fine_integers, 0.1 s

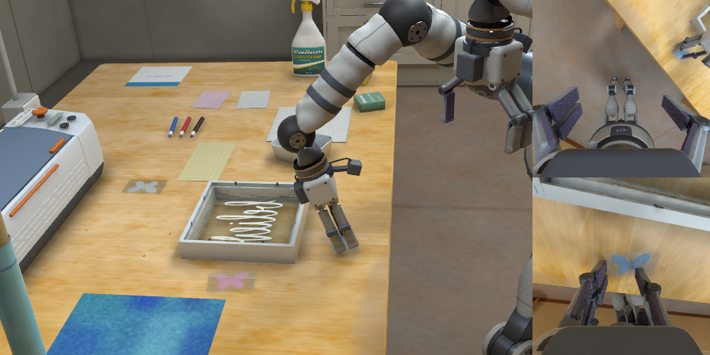R 405 -256 26, -26 23 -94, -59 -81 -3, 46. L 343 -1 308, 0 0 -100, 0 -100 0, 120. Camera 1111 598 773, -47 -74 -48, -82 57 -8
40478,-25559,2603,-28224,9038,4875,4566,34341,-121,30777,31395,-12,8,12000

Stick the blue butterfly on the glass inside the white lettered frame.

40597,-25368,2603,-28224,9036,4879,4557,34347,-120,30765,31395,-11,6,12000
